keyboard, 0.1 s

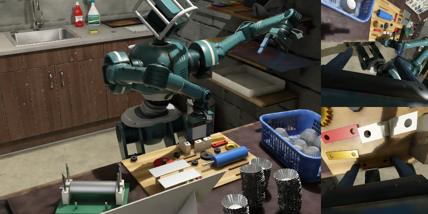R 173 829 1482, 0 100 0, -86 0 -52, 89. L 479 505 1625, -51 79 -35, -72 -61 -32, 110. Base. Camera 851, 0 42 91, 100 0 0

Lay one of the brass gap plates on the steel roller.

-
